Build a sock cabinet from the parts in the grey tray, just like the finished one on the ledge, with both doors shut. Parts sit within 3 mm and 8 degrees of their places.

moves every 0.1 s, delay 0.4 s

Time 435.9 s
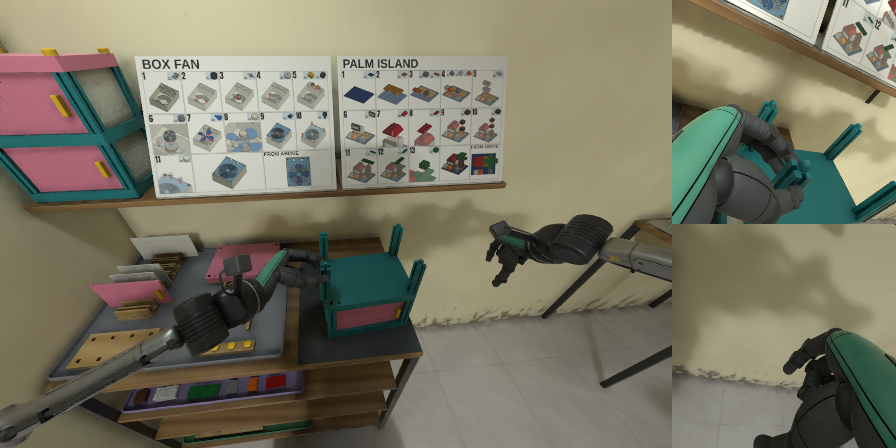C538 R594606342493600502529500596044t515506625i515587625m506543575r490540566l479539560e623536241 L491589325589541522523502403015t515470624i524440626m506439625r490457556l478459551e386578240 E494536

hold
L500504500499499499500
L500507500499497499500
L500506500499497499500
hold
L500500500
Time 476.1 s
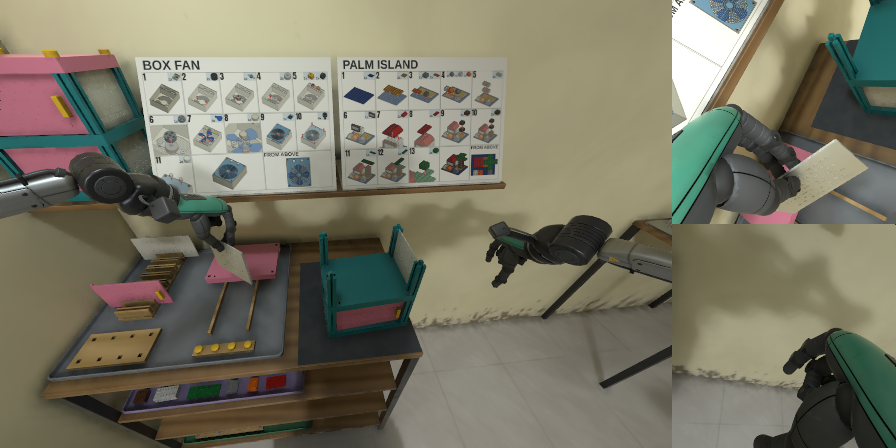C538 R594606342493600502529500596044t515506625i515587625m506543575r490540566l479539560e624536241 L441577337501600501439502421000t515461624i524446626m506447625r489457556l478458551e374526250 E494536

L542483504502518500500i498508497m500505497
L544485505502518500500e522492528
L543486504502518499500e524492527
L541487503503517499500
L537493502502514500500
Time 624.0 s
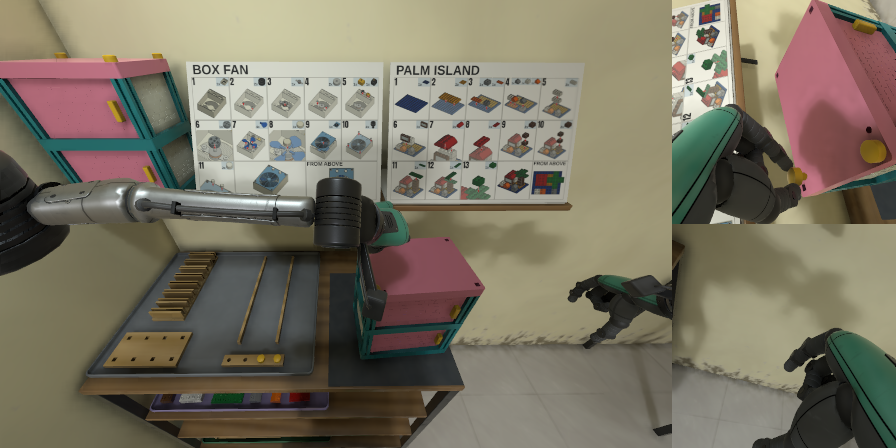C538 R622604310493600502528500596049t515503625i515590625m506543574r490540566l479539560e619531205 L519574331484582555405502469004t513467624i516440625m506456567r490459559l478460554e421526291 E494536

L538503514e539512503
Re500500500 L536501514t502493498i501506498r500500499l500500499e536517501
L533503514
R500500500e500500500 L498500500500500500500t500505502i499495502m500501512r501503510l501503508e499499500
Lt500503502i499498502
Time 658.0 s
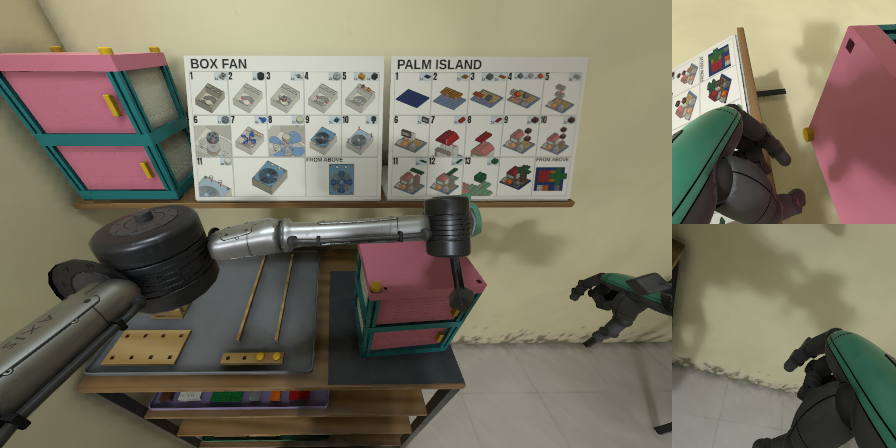C538 R622603310493600502528500596049t515503625i515590625m506543574r490540566l479539560e619530204 L546573340486566574403505477014t515474624i515433626m506456574r490460566l479461560e444544293 E494536

L450499484493495499500
L450499484493494499500e457499488
L450499483492494500500e457497485
L450499483492495500500e457497482
L450500484492495499500
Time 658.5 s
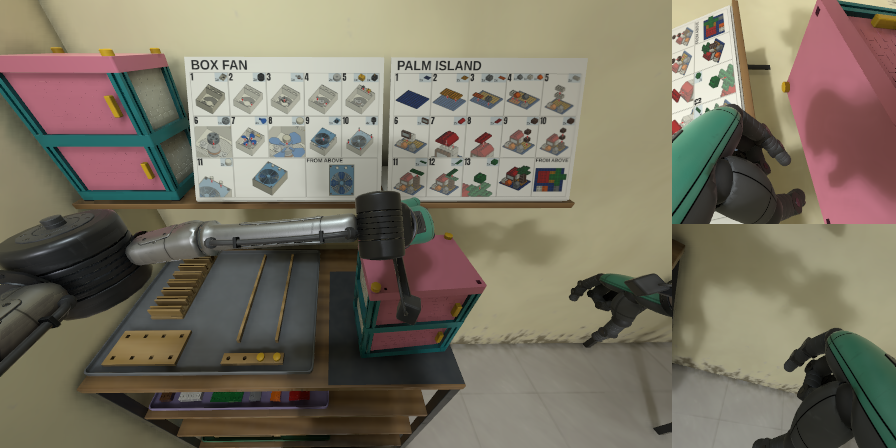C538 R622603310493600502527500596049t515503625i515590625m506543574r490540566l479539560e619530204 L518573331481575564405504468014t515474624i515433626m506456574r490460566l479461560e422545290 E494536

L453507486493493499500
L456514489495490499500
L459524492497488500500
L462532494498486500500
L465537496498485500500
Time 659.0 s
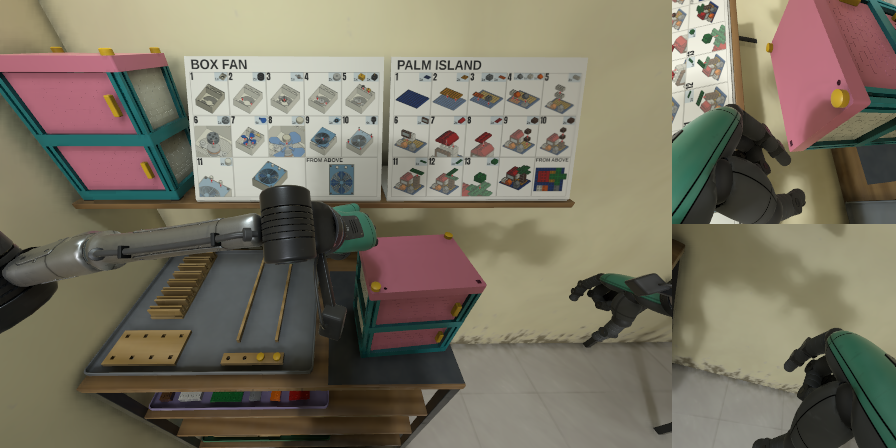C538 R622603310493600502528500596049t515503625i515590625m506543574r490540566l479539560e619530204 L493574322477582552409501458014t515474624i515433626m506456574r490460566l479461560e400545281 E494536

L466538496499484499500
L466538496499484499500e485511479
L465538496499485500500
L465537497499485500500
L466537496500485499500
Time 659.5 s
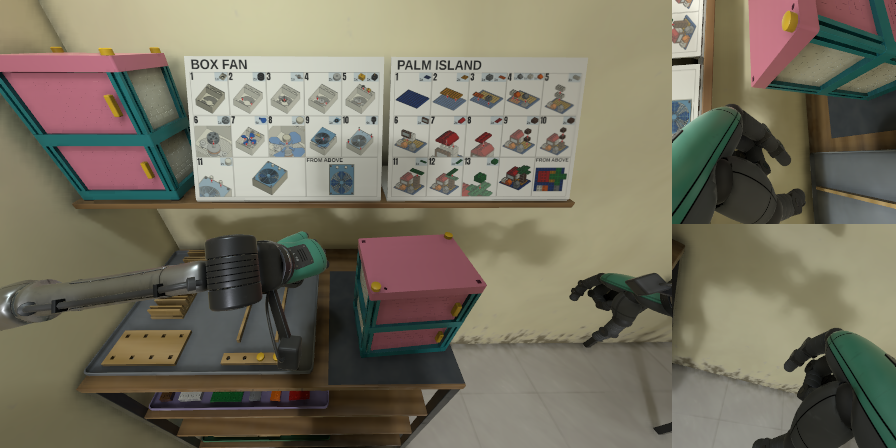C538 R622603310493600502528500596049t515503625i515590625m506543574r490540566l479539560e619530204 L475590320467584543421501439014t515474624i515433626m506456574r490460566l479461560e388552268 E494536

L470537495500484499500
L476537493499483500500
L484536491499483500500
L491535489499483499500e509518501
L495535487499482499500e513520504
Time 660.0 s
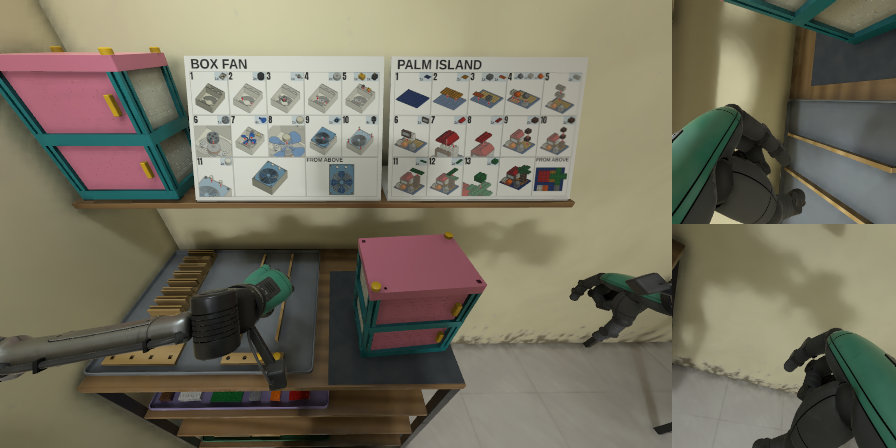C538 R622603310493600502528500596049t515503625i515590625m506543574r490540566l479539560e619530204 L458609317458585532441501420014t515474624i515433626m506456574r490460566l479461560e382558257 E494536

L497534487499482499500e515521504
L498532489500485500500
L498530492500489500500
L499526495500494500500
L499521497
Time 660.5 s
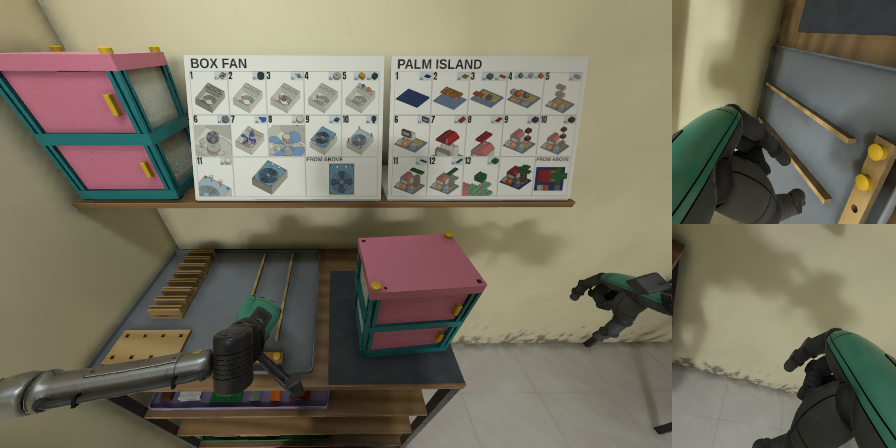C538 R622603310493600502528500596049t515503625i515590625m506543574r490540566l479539560e619530204 L452629310452587514471500404014t515474624i515433626m506456574r490460566l479461560e386567257 E494536

L500515499
L500509500500500500500
L500504500
L500501500
hold
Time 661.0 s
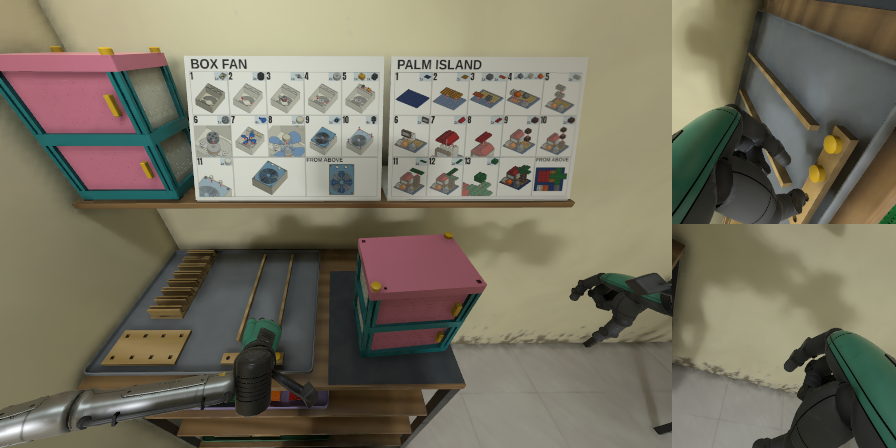C538 R622603310493600502528500596049t515503625i515590625m506543574r490540566l479539560e619530204 L451640308451586511479500402014t515474624i515433626m506456574r490460566l479461560e390574256 E494536

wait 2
L500500500
L500502500
L500504500
L501506501
L500506501
L500506500
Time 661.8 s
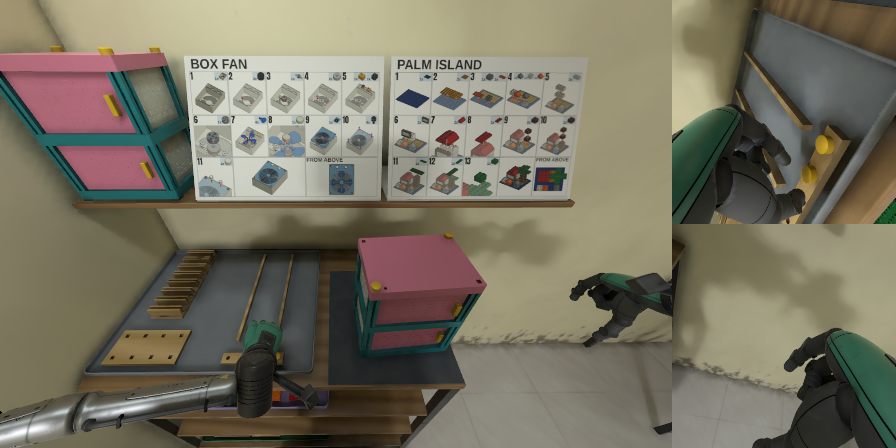C538 R622603310493600502528500596049t515503625i515590625m506543574r490540566l479539560e619530204 L451641309451586510479500402014t515474624i515433626m506456574r490460566l479461560e391574256 E494536

L500505500
L500505500500500499500
L500505500
L500505500
hold
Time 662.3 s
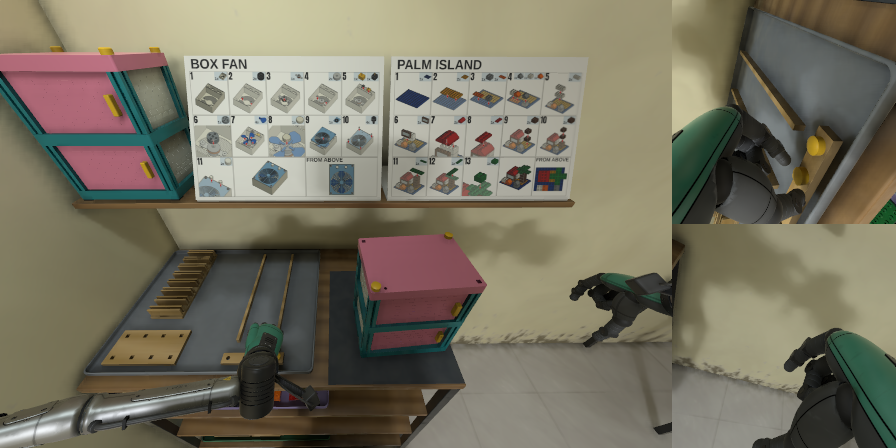C538 R622603310493600502528500596049t515503625i515590625m506543574r490540566l479539560e619530204 L452645309451586510479500402014t515474624i515433626m506456574r490460566l479461560e392575256 E494536

L500501500
hold
hold
Lt500494500i500506500
L500500499500500501500
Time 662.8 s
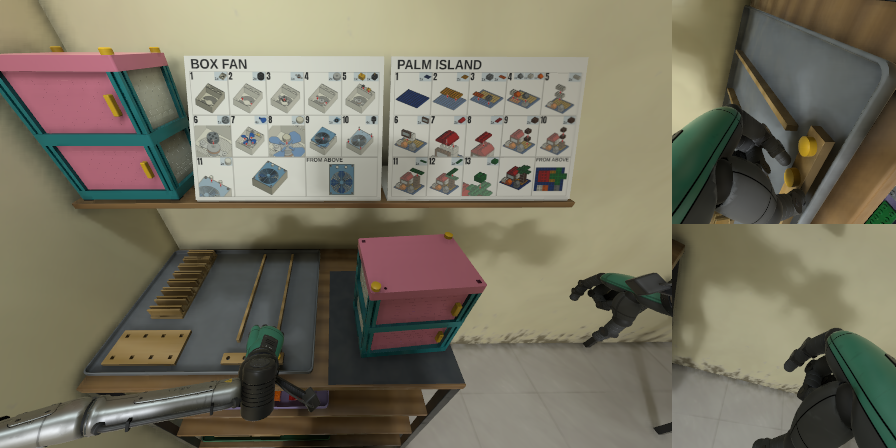C538 R622603310493600502528500596049t515503625i515590625m506543574r490540566l479539560e619530204 L452646309451587510479500402014t515474624i515433626m506456574r490460566l479461560e392576256 E494536

Lt500495500i500506500
Lt500495500i500504500
Lt501497499i501505499
Lt501496499i501506498m500500497r500500498l500500498
Lr500500497
Lt500494499i501507498m500500497r500500497l500500497
Lm500500497r500500497
